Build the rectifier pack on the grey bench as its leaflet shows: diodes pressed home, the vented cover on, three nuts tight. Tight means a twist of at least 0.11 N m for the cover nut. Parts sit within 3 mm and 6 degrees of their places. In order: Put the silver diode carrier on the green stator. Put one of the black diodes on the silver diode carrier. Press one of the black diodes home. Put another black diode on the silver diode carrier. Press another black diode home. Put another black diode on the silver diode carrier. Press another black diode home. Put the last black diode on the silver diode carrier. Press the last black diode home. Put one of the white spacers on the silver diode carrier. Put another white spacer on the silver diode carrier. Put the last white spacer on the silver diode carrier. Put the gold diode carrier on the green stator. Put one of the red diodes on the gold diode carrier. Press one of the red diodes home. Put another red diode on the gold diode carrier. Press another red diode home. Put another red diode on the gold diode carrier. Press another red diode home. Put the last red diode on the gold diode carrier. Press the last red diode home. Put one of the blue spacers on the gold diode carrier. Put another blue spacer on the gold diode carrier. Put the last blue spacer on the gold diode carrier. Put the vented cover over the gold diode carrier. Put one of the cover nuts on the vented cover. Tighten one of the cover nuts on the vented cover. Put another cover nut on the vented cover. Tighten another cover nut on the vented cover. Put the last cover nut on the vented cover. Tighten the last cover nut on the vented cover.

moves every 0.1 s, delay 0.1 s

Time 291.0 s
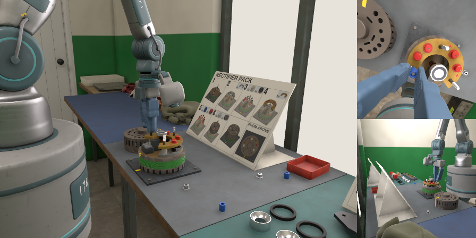C516 R479571467502600498554497416013e447422437

R499503499
R499503499
R499503499
R499503499
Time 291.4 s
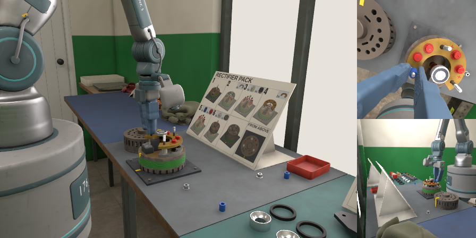C516 R479573467502600498554497416013e448423439

R499502499
hold
hold
hold
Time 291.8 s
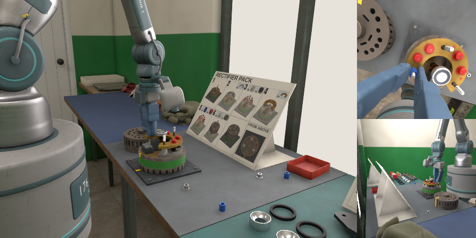C516 R479575467502600498554497416013e449424439

R500499499500500500515
R500499499500500500506
hold
hold
hold
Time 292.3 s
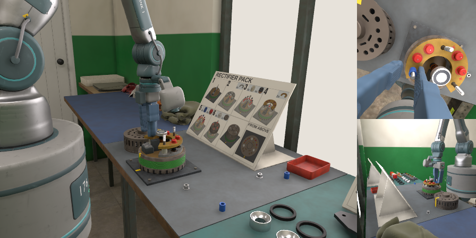C516 R479575467502600498554497416028e449424439

hold
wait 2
R499498499
R499497499
R499494499
